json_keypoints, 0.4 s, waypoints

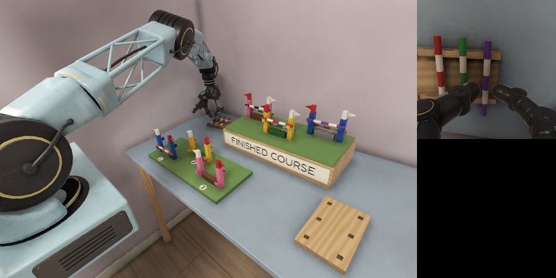R 873 401 58, 0 0 -100, -13 99 0, 15, tips 0 -20 176, 30 123 158, 0 18 178, -30 124 157. Base. Camera 114 -432 544, 56 66 -50, 72 -69 -12
{"arm": {"points": [873.5, 400.9, 178.1, 875.5, 383.9, 58.0, 870.8, 418.6, 58.1], "thumb": [0.0, -20.0, 175.7], "index": [30.3, 123.5, 158.2], "middle": [0.0, 18.3, 178.1], "ring": [-30.3, 124.4, 156.9]}, "base": [0.0, 0.0, 0.000]}

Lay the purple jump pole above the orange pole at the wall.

{"arm": {"points": [874.4, 402.2, 155.1, 876.5, 385.0, 35.1, 871.8, 419.9, 35.2], "thumb": [0.0, -20.3, 175.8], "index": [30.3, 125.3, 156.9], "middle": [0.0, 18.5, 178.1], "ring": [-30.3, 124.5, 156.8]}}
